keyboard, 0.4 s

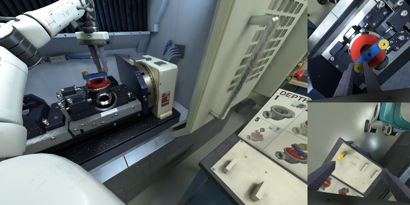R 368 121 -30, 0 100 0, -85 0 52, 128. L -272 186 545, 0 100 0, -100 0 10, 25. Base. Camera 1387, 0 60 80, 100 0 0

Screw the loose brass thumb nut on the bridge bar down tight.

L> e1 z15
